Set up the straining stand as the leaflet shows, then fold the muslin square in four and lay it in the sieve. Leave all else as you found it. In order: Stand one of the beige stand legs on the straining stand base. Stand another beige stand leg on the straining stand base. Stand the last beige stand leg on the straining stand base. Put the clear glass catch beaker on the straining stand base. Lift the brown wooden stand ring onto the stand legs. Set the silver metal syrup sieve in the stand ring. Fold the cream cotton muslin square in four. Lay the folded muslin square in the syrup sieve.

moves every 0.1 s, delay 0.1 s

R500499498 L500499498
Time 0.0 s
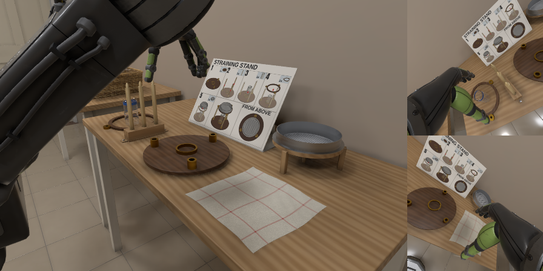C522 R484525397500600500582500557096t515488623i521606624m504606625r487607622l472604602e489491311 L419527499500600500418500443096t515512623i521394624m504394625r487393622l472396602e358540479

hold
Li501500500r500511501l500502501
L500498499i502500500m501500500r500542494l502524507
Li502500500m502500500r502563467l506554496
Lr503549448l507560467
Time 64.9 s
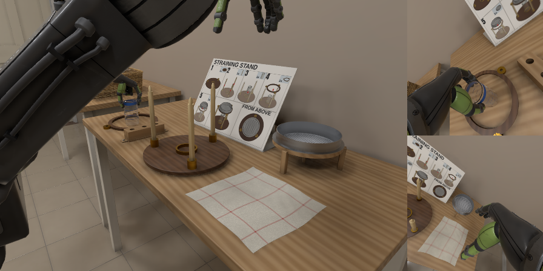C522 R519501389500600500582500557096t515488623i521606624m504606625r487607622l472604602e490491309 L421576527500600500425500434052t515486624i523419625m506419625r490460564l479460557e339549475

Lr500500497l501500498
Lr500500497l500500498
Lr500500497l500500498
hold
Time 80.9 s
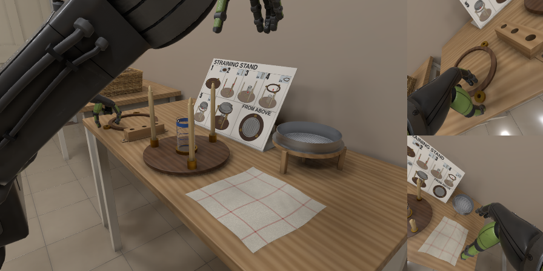C522 R519501389500600500582500557096t515488623i521606624m504606625r487607622l472604602e490491309 L399594515500600500420500440059t515489624i524416625m506416625r490460565l479461559e315537462

L500501499i500499500
L500501499m500499500
L500501499i500499500
L500501499
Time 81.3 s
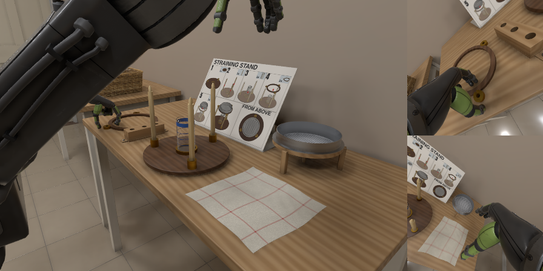C522 R519501389500600500582500557096t515488623i521606624m504606625r487607622l472604602e490491309 L399595515500600500420500440059t515490624i524416625m506417625r490460566l479461560e315537462

L500501499
L500501499
hold
L500500499
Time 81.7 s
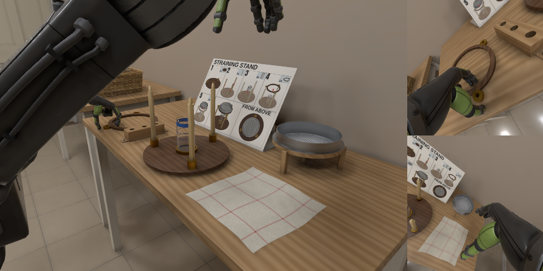C522 R519501389500600500582500557096t515488623i521606624m504606625r487607622l472604602e490491309 L399596515500600500420500440059t515490624i524416625m506417625r490460566l479461560e315537462

L500501499
hold
L500499499m500499500
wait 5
Lt500493500i500507500m500506500
Lt500488500i500512500m500512500
Lt500488500i500512500m500512500
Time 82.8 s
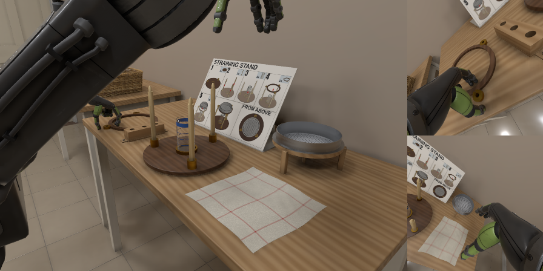C522 R519501389500600500582500557096t515488623i521606624m504606625r487607622l472604602e490491309 L399596515500600500420500440057t515489624i524418625m506417625r490460566l479461560e315537462

Lt500490500i500505500m500505500
Lt500497500i500500499m500499500
Lt500496499i500503499m500503499r500500499l500500499
Lt501489497i499508499m500508498r500500497l500500497
Lt502480495i499512498m500511497l501500497
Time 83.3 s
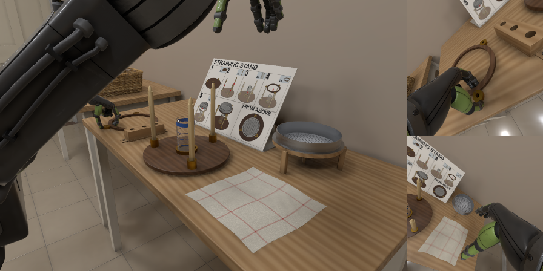C522 R518501389500600500582500557096t515488623i521606624m504606625r487607622l472604602e490491309 L399596515500600500420500440038t515480624i524427625m506427625r490460566l479461559e315537462

Lr500500497l501499497
Lt502479495i499512498m500510497r500500497l501499497
Lr500500497
Lr500500497l500500498
L500497499r500500497l500500498
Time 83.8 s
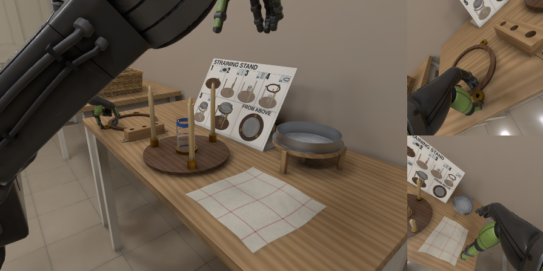C522 R519501389500600500582500557096t515488623i521606624m504606625r487607622l472604602e490491309 L399596515500600500420500440035t515479624i524429625m507429625r490460561l479460555e315537462

L500495499
L500491499r500499498l500499498
L501488498
L501486498
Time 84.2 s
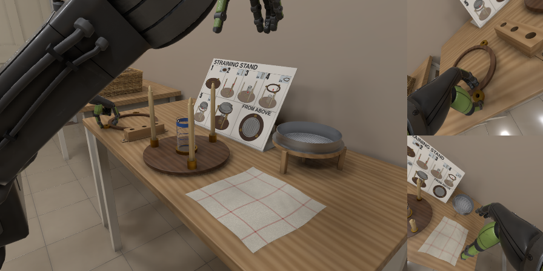C522 R519501389500600500582500557096t515488623i521606624m504606625r487607622l472604602e490491309 L399595515500600500420500440035t515479624i524429626m507429625r491460558l479460553e315537462

L500484499t502479495m499510497r499499499l500499499
L500483499
L500484499
L500487499500500499500t501483496i499508498r500499499
